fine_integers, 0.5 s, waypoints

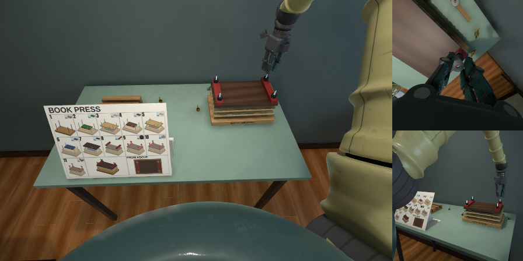R 785 -537 221, 0 0 -100, 25 -97 0, 22. Head -14 52. Camera 123 -19 722, 60 -15 -78, -25 -97 0
78481,-53745,22051,-31152,-4001,-36,2246,-2513,9021

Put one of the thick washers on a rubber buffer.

78502,-54016,20891,-31148,-4041,-17,0,-2504,9020
